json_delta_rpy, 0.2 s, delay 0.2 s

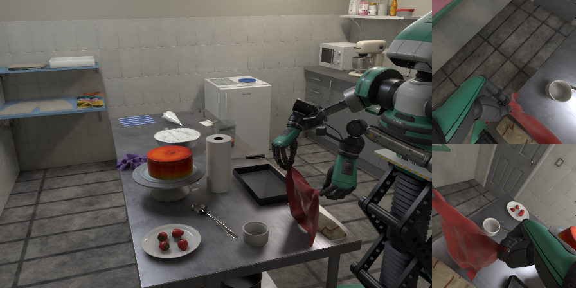R 505 -74 1060, -4 17 -99, 98 20 0, 0, tips 14 39 125, 20 52 126, 4 50 127, -13 47 122, -28 49 109. L 498 140 1058, 7 -57 -82, -35 -78 51, 0, tips 16 -42 125, 22 -51 126, 3 -49 126, -13 -47 121, -27 -49 109. Base. Camera 1152 1011 1594, -31 -89 -34, -94 33 -1

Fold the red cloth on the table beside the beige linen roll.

{"right": {"position": {"x": 8.0, "y": 0.0, "z": -5.7}}, "left": {"position": {"x": 8.9, "y": 0.8, "z": -5.7}}}
